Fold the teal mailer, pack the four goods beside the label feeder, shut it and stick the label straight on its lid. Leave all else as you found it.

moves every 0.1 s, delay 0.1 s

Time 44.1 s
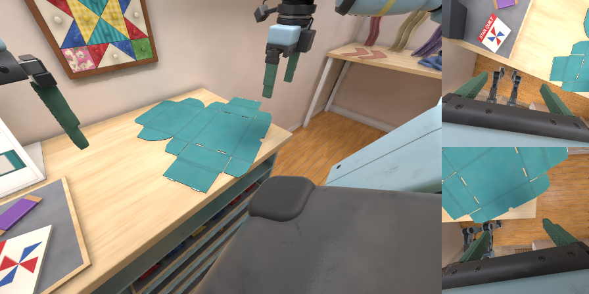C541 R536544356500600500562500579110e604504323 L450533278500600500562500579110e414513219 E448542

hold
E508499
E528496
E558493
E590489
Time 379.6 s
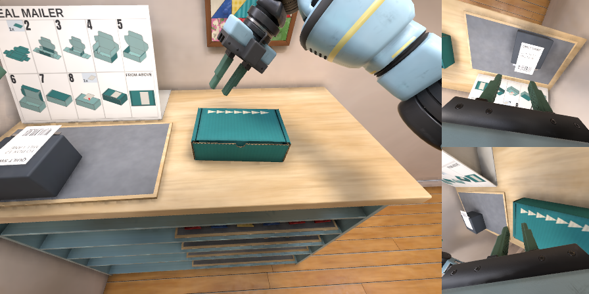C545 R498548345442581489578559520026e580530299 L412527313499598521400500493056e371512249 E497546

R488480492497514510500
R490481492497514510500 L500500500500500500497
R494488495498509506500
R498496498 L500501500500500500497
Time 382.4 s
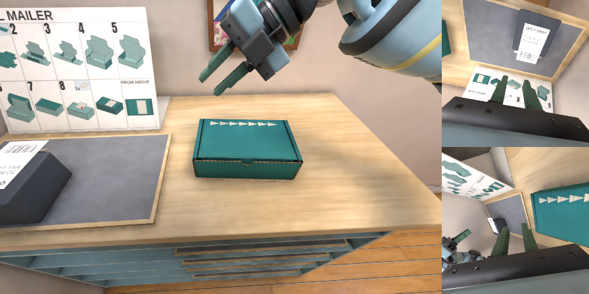C545 R495538327429570501570571498026e597530294 L412527313499598520400500493032e371512249 E497546

R502500485 B515501500
R503500485 L500500500500500500497 B515502500
R502500485e509496495 B514502500
R501500487 L499500500500500500497 B513501500
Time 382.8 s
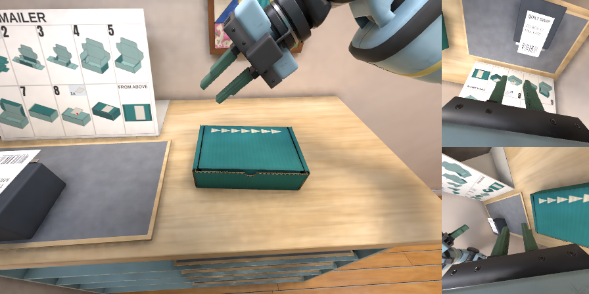C545 R496538321428570501570572498026e600531293 L411527313499598520400500493033e371512249 E497546

R502500489 B512501500
R503500490 B511501500
R501500491 B509501500
R501499492 B508501500
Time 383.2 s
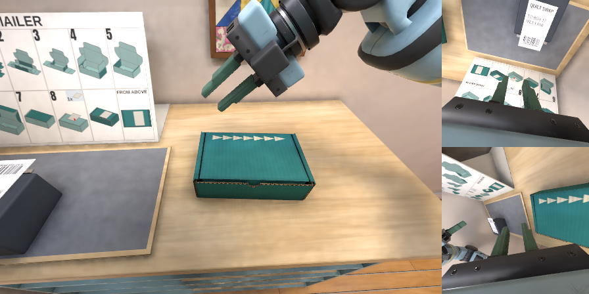C545 R497539316429570500570571498026e603530291 L411527313499598520400500493030e371512249 E497546

R501499494 B506501500
R501500497 B504501500
hold
hold
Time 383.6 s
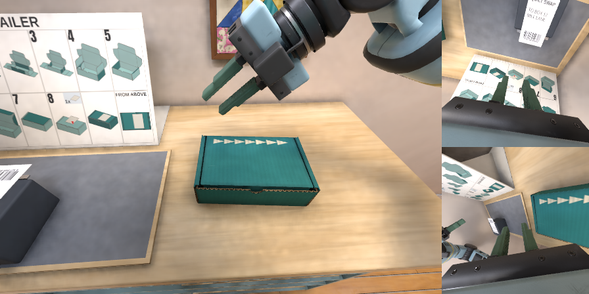C545 R497538313429570500570571498026e604530291 L411527313499598520400500493030e371512249 E497546

hold
hold
hold
hold
Re504488496 Le500500500
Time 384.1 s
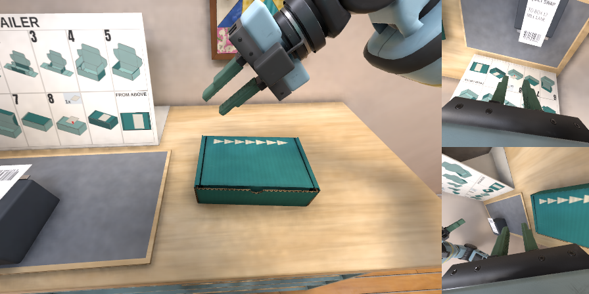C545 R497538313429570500570571498026e604530291 L411527313499598520400500493030e371512249 E497546

Re507479492
Re506476491
Re505477491
Re503477491
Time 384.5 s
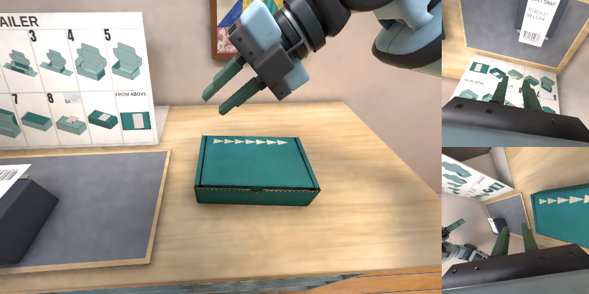C545 R497538313429570500570571498026e606523288 L411527313499598520400500493030e371512249 E497546

Re502478491
Re501479491
hold
hold
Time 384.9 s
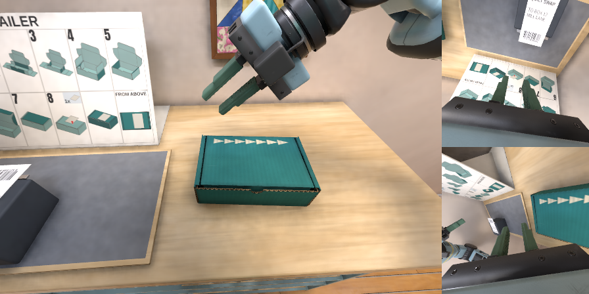C545 R497538313428570500570572498026e607513284 L411527313499598520400500493030e371512249 E497546

hold
R479504496500499504500
R457508492500498508500e478502514
R447509489500498509500
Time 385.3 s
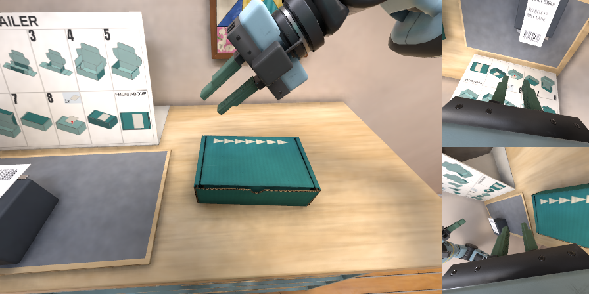C545 R494538313427568500568573498026e605513285 L411527313499598520400500493030e371512250 E497546

R447508489500498509500
R448507489500498510500
R448506490500498510500e465504514
R449506490500498510500
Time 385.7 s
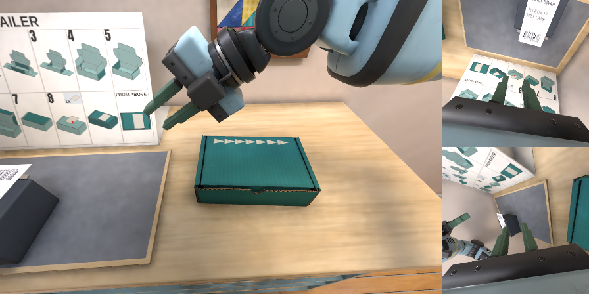C545 R472542308419558497558582500026e592515292 L411527313499598520400500493030e371512249 E497546

R449507489501498510500
R450508489501498510500
R453507490500499509500e463507507
R471505494500499506500
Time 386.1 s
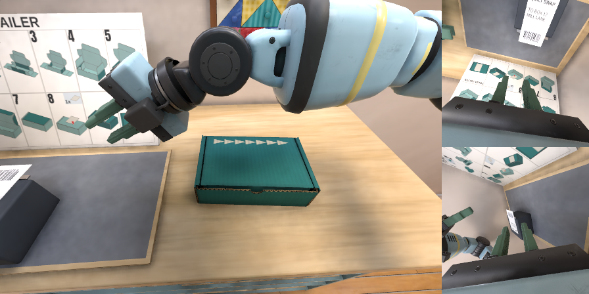C545 R450545303411546494546589503026e575518297 L411527313499598520400500493030e371512249 E497546

hold
R500500501
hold
R498501500500501501510
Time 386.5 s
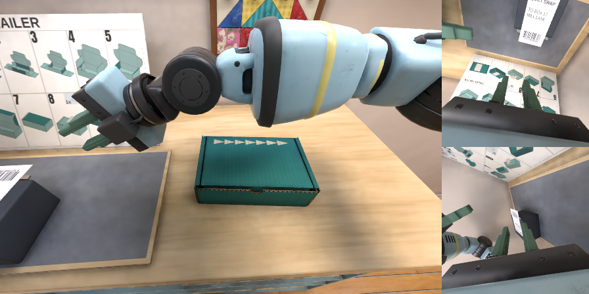C545 R442547302409541494541591503026e569520299 L411528313499598520400500493030e371512249 E497546

R488507499500500502500
R478513498499500503500
R473517497499500504500e475508502
R473517497500500504500
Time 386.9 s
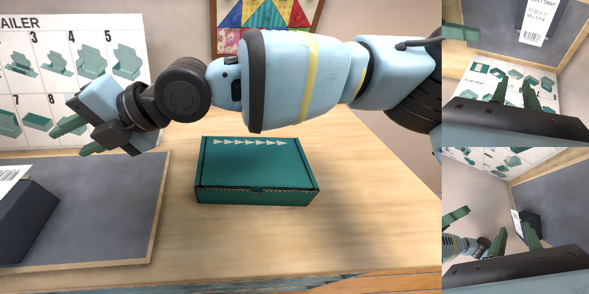C545 R437550301408539494539592502036e565522299 L411527313499598520400500493030e371512249 E497546

R473515497500500505500
R473515498500500505500
R473515499500501504500
R475514499500501504500
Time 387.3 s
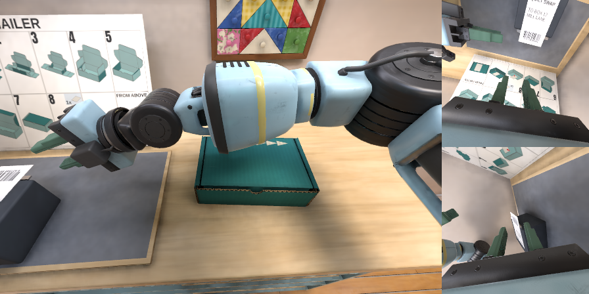C545 R426557300406532493532595502036e554528300 L411528313499598520400500493030e371512249 E497546

R484508499
hold
R500500500500500500500
hold
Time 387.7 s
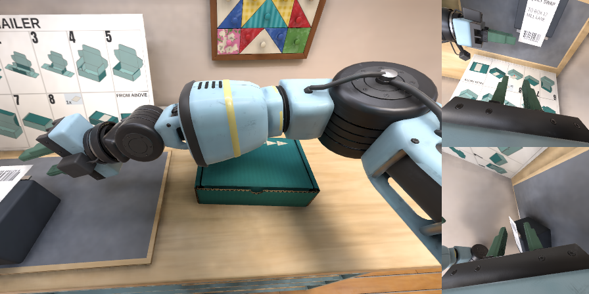C545 R419561300404529494529596502036e547532299 L411528313499598520400500493030e371512249 E497546

hold
R493500499
R486501497
R482501496
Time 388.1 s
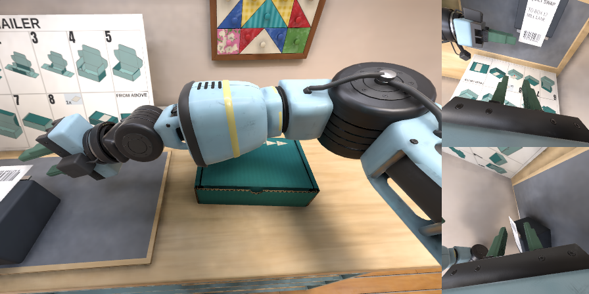C545 R417561299404529494529596502036e546533299 L411528313499598520400500493030e371512249 E497546

R482501497
R483501497500500501500
R484501497
R489500498
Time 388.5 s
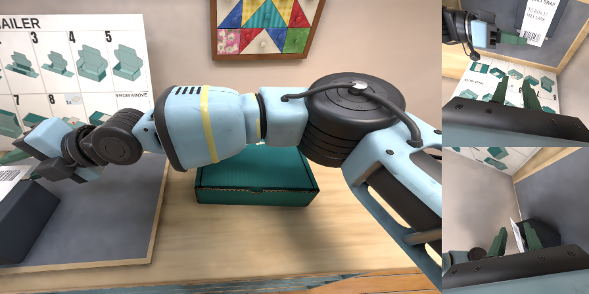C545 R410561298404528493528596502036e539535297 L411528313499598520400500493030e371512249 E497546

hold
R500500501500500500500
hold
hold
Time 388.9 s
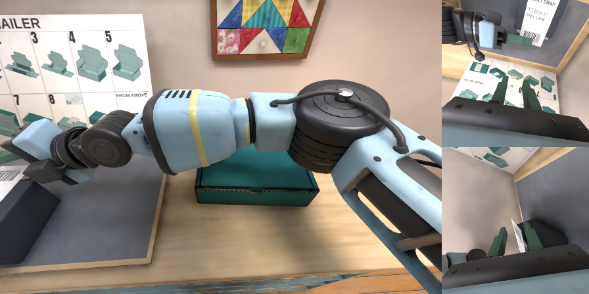C545 R407561297404528493528596502036e536537296 L411528313499598520400500493030e371512249 E497546

R500500500500500500493
hold
R500500500500500500493
hold
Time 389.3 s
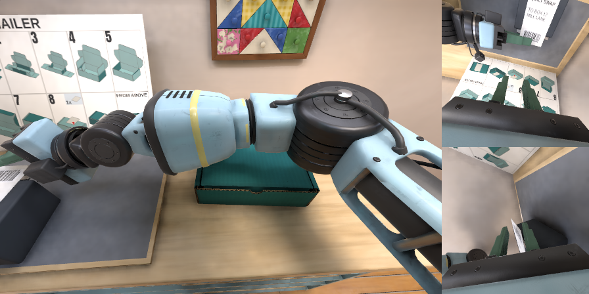C545 R407561297404528493528596502029e536537296 L411528313499598520400500493030e371512249 E497546

R500500500500500500493
hold
R500500500500500500494
hold
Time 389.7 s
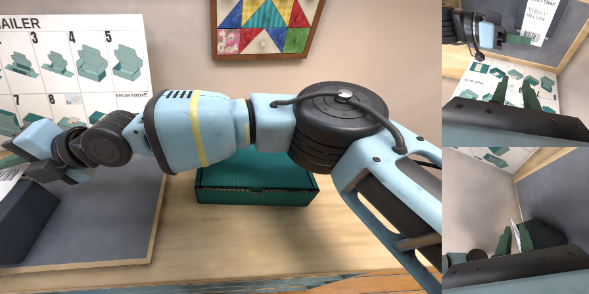C545 R407561297404528493528596502017e536537296 L411528313499598520400500493030e371512249 E497546

R500500500500500500497
hold
R500500500500500500497
hold
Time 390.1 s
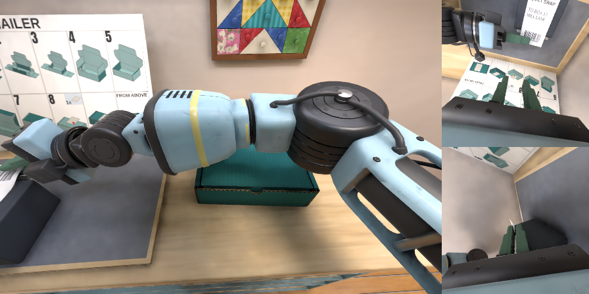C545 R407561297404528493528596502005e536537296 L411528313499598520400500493030e371512249 E497546

hold
hold
hold
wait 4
Re501505501
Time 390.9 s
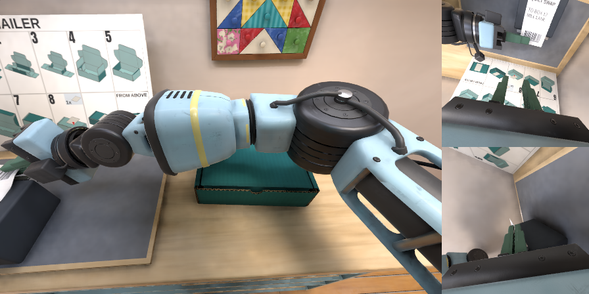C545 R407561297404528493528596502001e536537296 L411528313499598520400500493030e371512249 E497546

Re501512501
Re501516501
Re501516500
R500500500503500500500
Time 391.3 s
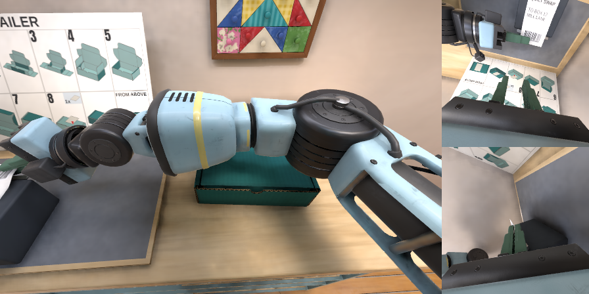C545 R407560297404528493528596502001e537540296 L411527313499598520400500493030e371512249 E497546

R500497499508499502500
R500497499511499503500e502496501
R500496498511500503500e502504501
R500495498511500503500
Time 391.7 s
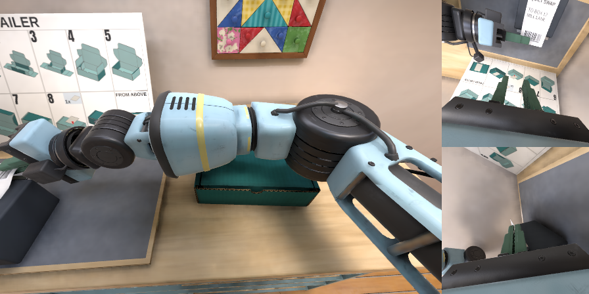C545 R407560297404526495525596511001e537541297 L411527313499598520400500493030e371512249 E497546

R500494498510499503500
R499495498509499503500
R499494498509499504500
R500495499509499504500
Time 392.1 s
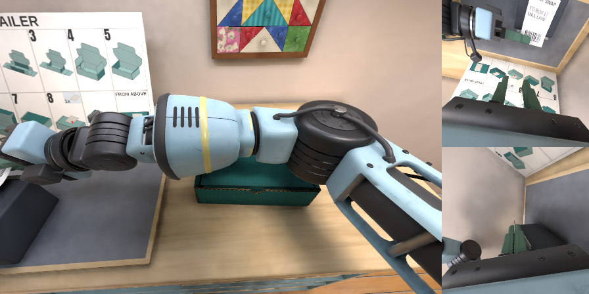C545 R407557296402522499521594526000e538544297 L411527313499598520400500493030e371512249 E497546

R501494499508500503500
R500494499507500503500
R500495499507499503500
R500497499
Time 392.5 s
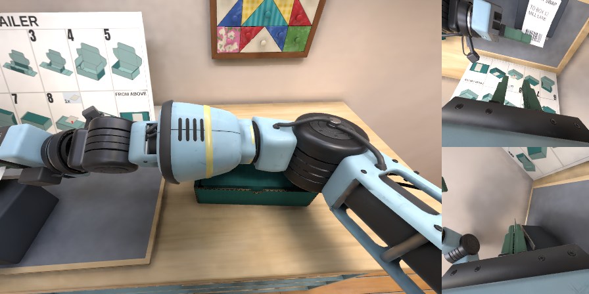C545 R407555296401517500516591538000e538549297 L411527313499598520400500493030e371512249 E497546

hold
R500500500
hold
hold
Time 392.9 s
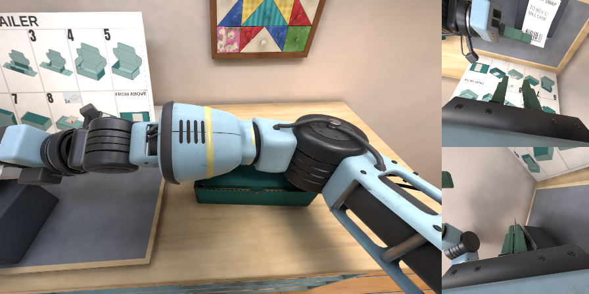C545 R407554295401515500514590541000e539549297 L411527313499598520400500493030e371512249 E497546

Re500490500
Re500484501
Re500484501
Re500487501
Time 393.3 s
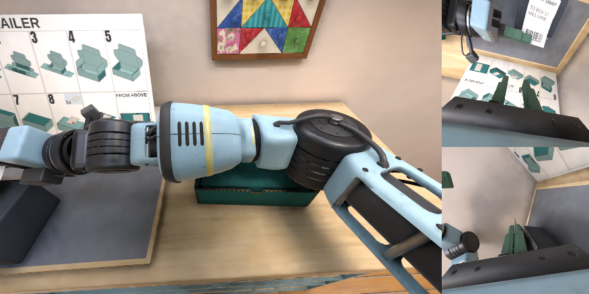C545 R407555296401515500514590541000e539547297 L411527313499598520400500493030e371512249 E497546

hold
Re499489500
hold
hold
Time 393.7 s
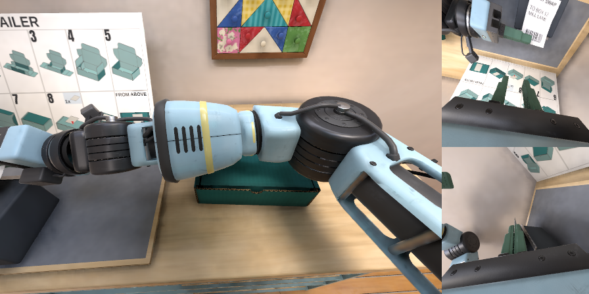C545 R407554296401515500514590541000e539541297 L411527313499598520400500493030e371512249 E497546

hold
hold
R500499500
R500496499501500499500
